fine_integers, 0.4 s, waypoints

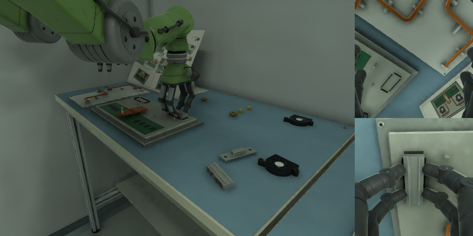R 469 16 28, 0 0 -100, -100 -1 0, 18, tips 18 -17 146, 18 18 146, -18 17 146, -18 -17 146. L 439 372 131, 0 0 -100, 80 60 0, 126, tips 18 74 147, 18 -74 147, -18 -74 147, -18 74 147. Base. Camera 36 -497 283, 59 70 -39, 76 -65 -1
46924,1631,2757,22350,-22051,-24,1849,1842,-1665,14612,1842,1784,14600,-1842,1739,14595,-1842,-1706,14585,43931,37190,13081,14085,28056,11,12610,1843,7400,14657,1842,-7407,14654,-1842,-7407,14654,-1842,7407,14654,0,0,0

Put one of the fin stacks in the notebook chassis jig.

46936,1623,2716,22354,-22128,-9,2062,1842,-1802,14630,1842,1968,14624,-1842,1879,14623,-1842,-1850,14617,43948,37153,13086,14107,28102,-5,12610,1843,7400,14658,1842,-7407,14654,-1842,-7407,14654,-1842,7407,14654,42,-14,3
